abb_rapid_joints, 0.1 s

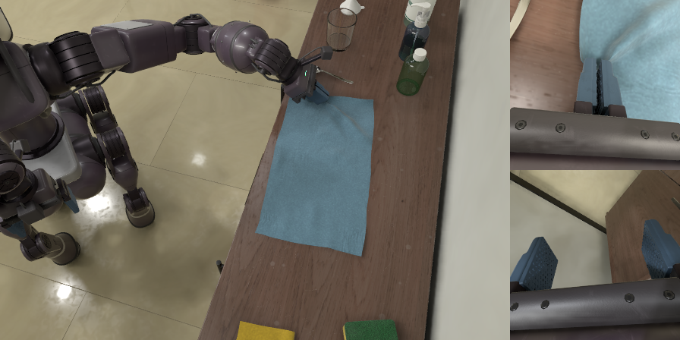R joints 135 35 -54 112 -83 112 -72, 587 74 956, 0 0 -100, 0 100 0, 94. L joints 7 54 66 112 -139 77 36, 509 754 823, 44 56 -70, 78 -63 -1, 3. Torso joints 11. Camera 1108 295 1691, -48 20 -85, 47 88 -5
T_ROB_R: MoveAbsJ [134.8,34.7,-54.3,111.8,-83.2,112.3,-72.3], vmax, fine, tool0;
T_ROB_R: g_MoveTo 94.0;
T_ROB_L: MoveAbsJ [6.6,53.5,65.6,111.8,-138.9,76.5,36.5], vmax, fine, tool0;
T_ROB_L: g_MoveTo 3.3;
Set_torso [10.9];

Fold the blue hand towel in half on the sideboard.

T_ROB_R: MoveAbsJ [134.8,34.8,-54.2,111.9,-83.1,112.3,-72.3], vmax, fine, tool0;
T_ROB_L: MoveAbsJ [5.4,58.1,64.9,113.4,-141.2,81.7,38.3], vmax, fine, tool0;
T_ROB_L: g_MoveTo 5.0;
